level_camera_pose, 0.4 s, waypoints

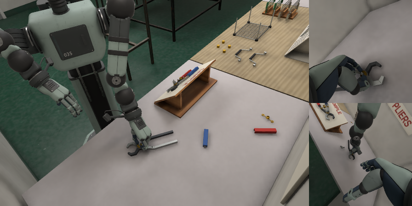R -356 494 526, 0 100 0, 89 0 -46, 81, tips 13 -10 103, 18 89 104, 3 89 105, -11 90 102. L -124 664 460, -13 99 -11, -68 -1 73, 7, tips 15 -24 91, 15 -50 92, 5 -37 54, -8 -35 48. Base. Camera 675, -7 69 72, 99 11 0
R411624382500600500589500454081t500500500i500500500m500500500r500500500 L469666365487599489432499573007t500500500i500500500m500500500r500500500 B500500500

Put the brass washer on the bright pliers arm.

L469666365487599489432499573009t500502500i500498500
